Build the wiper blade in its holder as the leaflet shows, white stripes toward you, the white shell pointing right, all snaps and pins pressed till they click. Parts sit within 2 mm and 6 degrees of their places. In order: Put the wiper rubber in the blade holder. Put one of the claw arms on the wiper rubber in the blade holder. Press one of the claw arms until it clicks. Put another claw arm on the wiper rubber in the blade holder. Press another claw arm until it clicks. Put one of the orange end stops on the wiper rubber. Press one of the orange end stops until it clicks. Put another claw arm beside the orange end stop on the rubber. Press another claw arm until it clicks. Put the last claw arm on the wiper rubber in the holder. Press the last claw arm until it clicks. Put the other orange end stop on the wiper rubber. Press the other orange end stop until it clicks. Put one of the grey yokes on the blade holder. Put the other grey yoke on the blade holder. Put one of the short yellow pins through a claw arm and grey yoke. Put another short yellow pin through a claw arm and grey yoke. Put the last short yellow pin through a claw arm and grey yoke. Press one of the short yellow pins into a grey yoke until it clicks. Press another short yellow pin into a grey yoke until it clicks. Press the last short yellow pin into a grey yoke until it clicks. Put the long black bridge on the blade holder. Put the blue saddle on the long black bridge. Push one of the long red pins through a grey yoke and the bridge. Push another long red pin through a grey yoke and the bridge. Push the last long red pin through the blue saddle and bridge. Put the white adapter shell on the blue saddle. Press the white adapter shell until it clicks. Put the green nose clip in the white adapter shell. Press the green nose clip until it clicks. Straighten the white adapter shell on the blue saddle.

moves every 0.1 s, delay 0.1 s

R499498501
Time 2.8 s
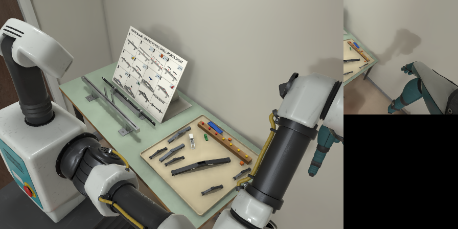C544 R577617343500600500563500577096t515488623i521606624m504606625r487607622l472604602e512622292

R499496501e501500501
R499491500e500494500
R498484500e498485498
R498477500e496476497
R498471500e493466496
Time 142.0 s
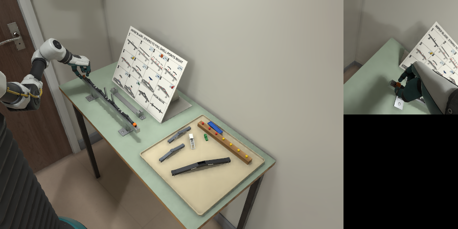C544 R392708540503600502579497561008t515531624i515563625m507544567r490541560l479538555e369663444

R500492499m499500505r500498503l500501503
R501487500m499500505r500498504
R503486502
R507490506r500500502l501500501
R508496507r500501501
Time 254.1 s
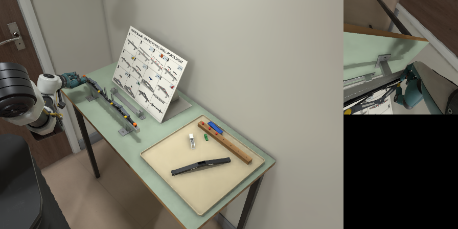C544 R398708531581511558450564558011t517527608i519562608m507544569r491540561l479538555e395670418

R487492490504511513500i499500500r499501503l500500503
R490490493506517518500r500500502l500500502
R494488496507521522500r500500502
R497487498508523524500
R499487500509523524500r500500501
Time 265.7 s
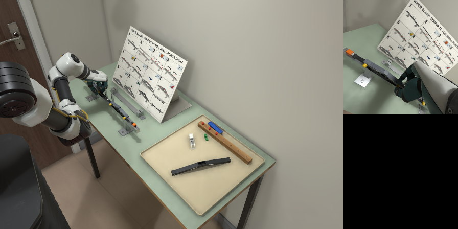C544 R418707508500600500577500564007t515530624i515561625m506544569r491540560l479540554e418673415

Rt501511497i502489497m500500499r500500499
Rt501500500i500499500m500500502r500500501l500500501
Rt500498500i500502500m500500502
Rt500496500i500503500
Rt500490500i500511500m500500502r500500502l501500502
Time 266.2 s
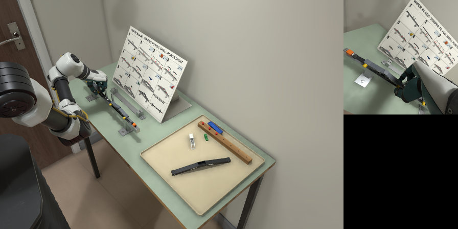C544 R417707508500600500577500564010t515528624i515562626m506544567r490540559l479540553e418673415

Rt500489500i500513499m500500502r500500504l500500502
Rt500494500i500508499m500501503r500500504
Rt500499500i500503500m500500504r500501503l500500502
Rm500500504r500500502
Rr500500502l500500502
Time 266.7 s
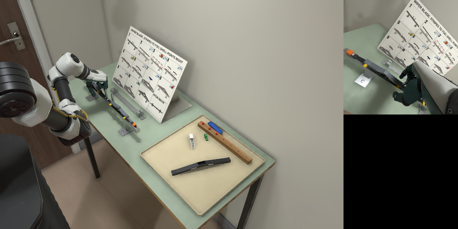C544 R417707508500600500577500564026t515519624i515575625m506544571r490540563l478540556e418673415

Rr500500502l500500502
R500497499
R500493499
R499486499l501500501
R502481495
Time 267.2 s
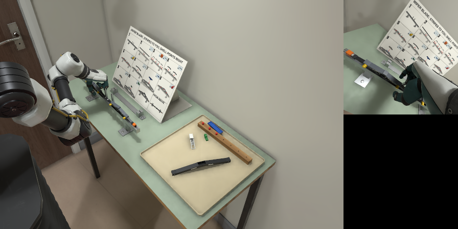C544 R418706508500600500577500564025t515519624i515575625m506544574r490540566l478540559e418672415

R509480487l500499501
R520484475
R530490463
R535497457
R534501458
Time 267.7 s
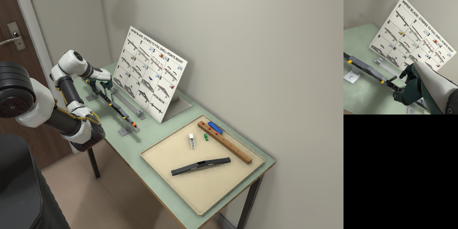C544 R426700498500600500577499564025t515519624i515575625m506544574r490540566l478539560e430673410

R525507467
R514514481
R504516493
R499513498
R498507500
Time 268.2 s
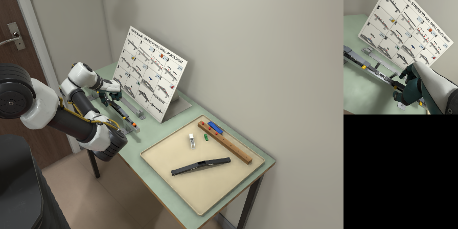C544 R435705487500600500577500564025t515519624i515575625m506544574r490540566l478539560e449669398

R499503500
hold
hold
hold
hold
hold
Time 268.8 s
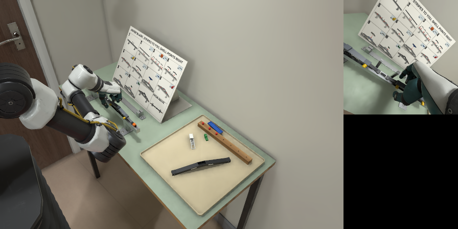C544 R435707487500600500577500564025t515519624i515575625m506544574r490540566l478539560e448670397

R498499500
hold
R498499500
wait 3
R499498500t500505500i500495500
hold
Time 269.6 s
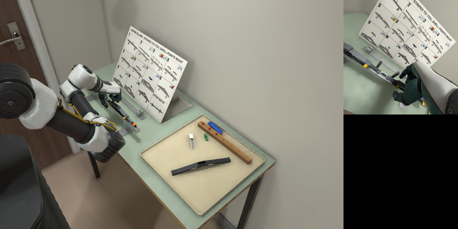C544 R435707487500600500577500564025t515519624i515575625m506544574r490540566l478539560e447671397

Ri500495500
R499498500t500503500i500495500
Rt500503500i500495500
Rt500503500i500495500
Rt500504500i500495500
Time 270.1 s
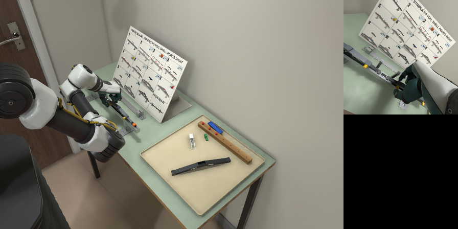C544 R435707487500600500577500564014t515526624i516566626m506544574r490540566l478539560e447671397

R498498499t500504500i500495500
R499498499t499504500i500494500
R500499500t500504499i501494498
Rt501512496i502487495m500500498r500500497l501501498
Rt502520493i503480492m500500497
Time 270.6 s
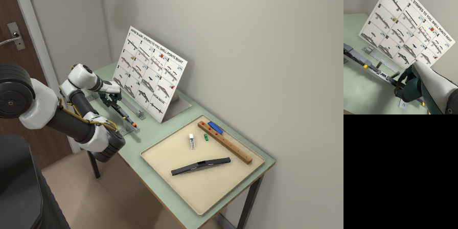C544 R435707487500600500577500564010t515528625i516562626m506544574r490540566l478539560e447670398

Rt502522493i503480492m500500497r500500497l501501497
Rt502522493i504479492m500500497r500500497
Rm500500497l500500498
Rm500500497r500500497l500500498
Rm500500497l500500498
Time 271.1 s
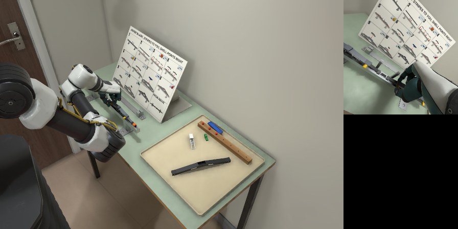C544 R435707487500600500577500564008t515530624i517561625m507544569r490540561l479540556e447670398

Rt501511497i501489496m500500499r500500499l500500499
Rt499500500i499500500m500500502r500500502l500500501
Rt500498500i500502500m500500502r500500502
Rt500496500i500504500
Rt500492500i500509500m500500502r500500501l500500502
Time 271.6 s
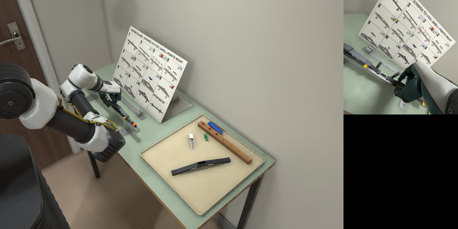C544 R435707487500600500577500564011t515528624i517564626m507544569r491540561l479540555e447670398

Rt500492500i499509500r500500502
Rt500496500i499505500m500499504
Rr500500502l500500502
R498498499i499500500m500500503r500500502
hold
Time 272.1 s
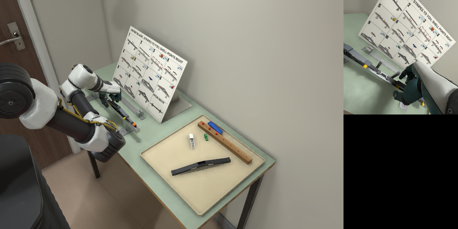C544 R435707487500600500577500564022t515521624i516572626m507543573r491540564l478540558e447670398

R499494499r499500502l500499501
R499489499l501499501
R497480498500498500500r500500501
R492470496500496500500
R482462495500492500500
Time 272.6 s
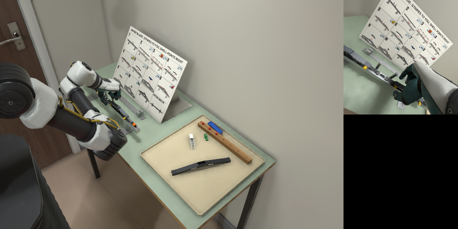C544 R434702487500600500576500565022t515521624i515572626m507544574r490540566l479539560e449669398

R469459496500488500500
R458466502500485500500
R450479510500485500500
R448492518500486500500
R451502523500488500500
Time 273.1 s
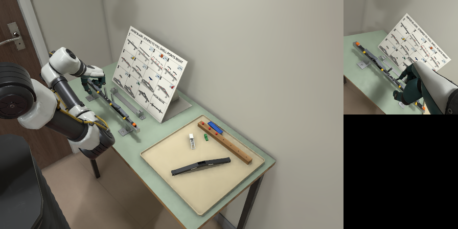C544 R417687488500600500561500579022t515521624i515572626m507544574r490540566l479539560e438673403

R462506521500491500500
R475506514500494500500
R488503507
hold
hold
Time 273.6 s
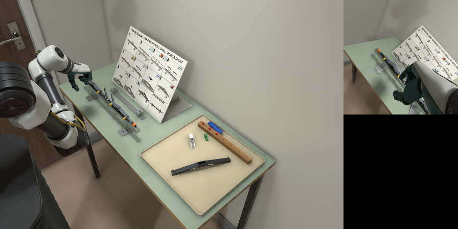C544 R403690496500600500552500586022t515521624i515572626m507544574r490540566l479539560e417676407

hold
hold
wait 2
R500499498
hold
hold
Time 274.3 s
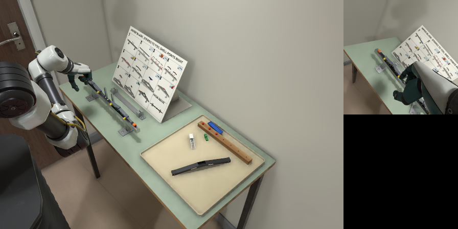C544 R403690496500600500552500586022t515521624i515572626m507544574r490540566l479539560e416677407

hold
B500500499
B500501493
B499502480
B499504465
B498505452
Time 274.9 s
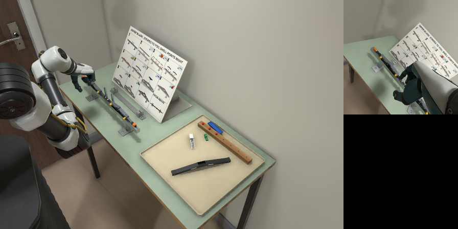C544 R407690495500600500554500584022t515521624i515572626m507544574r490540566l479539560e418677405

B498506441
B498507432
B498508428
B497509425
B497508426
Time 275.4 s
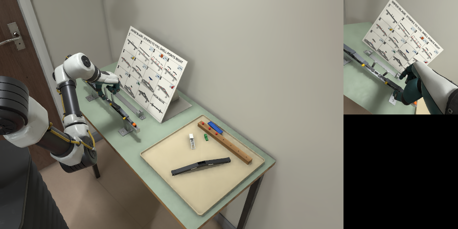C544 R438690478500600500573500568022t515521624i515572626m507544574r490540566l479539560e426677391

B498508430
B498507437
B498506446
B499504459
B499503474
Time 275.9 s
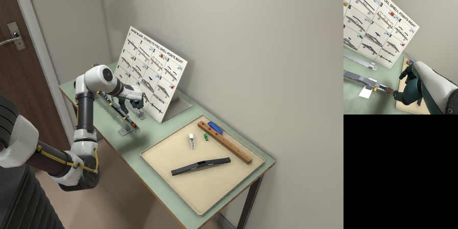C544 R463690456500600500587500550022t515521624i515572626m507544574r490540566l479539560e431677374

B500501488
hold
hold
hold
hold
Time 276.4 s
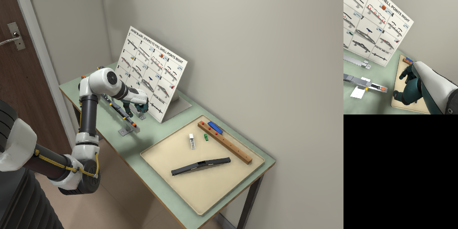C544 R467690453500600500588500547022t515521624i515572626m507544574r490540566l479539560e432677370

hold
hold
hold
R496500503500498500500
R491502507500496500500
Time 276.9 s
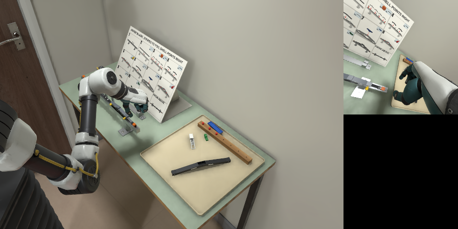C544 R466690453500600500588500547022t515521624i515572626m507544574r490540566l479539560e432677370

R482508516500493500500
R474513523500490500500
R470518526500489500500
R472520523500490500500
R481517515500493500500
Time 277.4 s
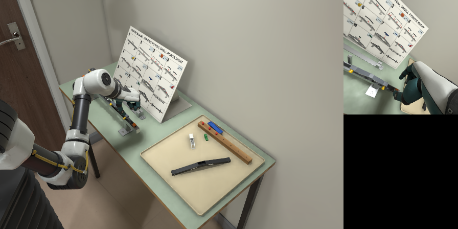C544 R456696463500600499581501559022t515521624i515572626m507544574r490540566l479539560e422677375

R489512507501496500500
R496505501
hold
hold
hold
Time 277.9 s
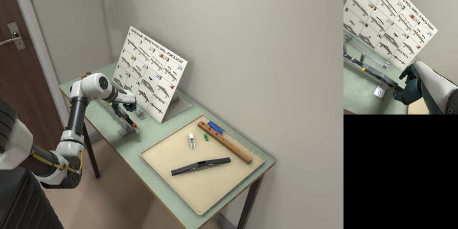C544 R453701466500600500578500563022t515521624i515572626m507544574r490540566l479539560e418678376

R498501500500499499500t500498500i500502500
R498505500
R498510500
R499512500
R499510500
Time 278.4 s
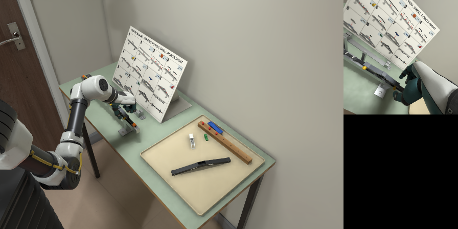C544 R452704466500600500577500564025t515520624i515574626m507544574r490540566l479539560e417678375

R499507500
hold
R499500499
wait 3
Rt500505500i500494500
hold
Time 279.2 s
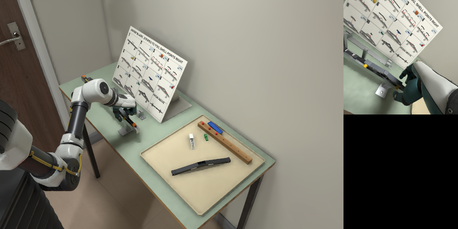C544 R452707466500600500577500564025t515519624i515574626m507544574r490540566l479539560e417679374

R499498499i500494500
Rt500503500i500494500
Rt500503500i500494500
Rt499503500i500494500
R499499499t499504500i500494500
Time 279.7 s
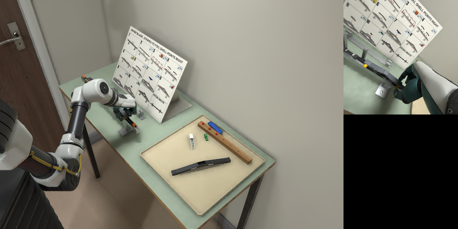C544 R452707466500600500577500564014t515525624i515565626m507544574r490540566l479539560e417679374

R498499498t500504499i501494498
R499499499t501511497i502487495m500500497r500500497l500500498
R500498500t502519494i504480492l500500497
R500498500t502520493i504478491m500500497r500500497l501500497
Rt502521494m500500497r500500497l501501497
